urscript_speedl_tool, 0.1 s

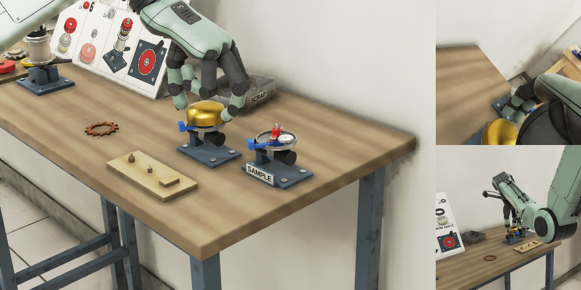R -38 400 974, -1 100 -1, 87 0 -49, 65, tips 20 14 149, 31 98 150, 8 99 149, -13 49 79. Camera 484, -2 43 90, 100 5 0

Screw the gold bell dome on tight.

speedl(in_tool([0.003, -0.003, 0.003, -0.01, 0.01, -1.45]), a=5)
rq_move(110)
set_thumb([0.000, 0.000, 0.000])
set_index([0.000, 0.000, 0.000])
set_middle([0.000, 0.000, 0.000])
set_ring([0.000, 0.000, 0.000])
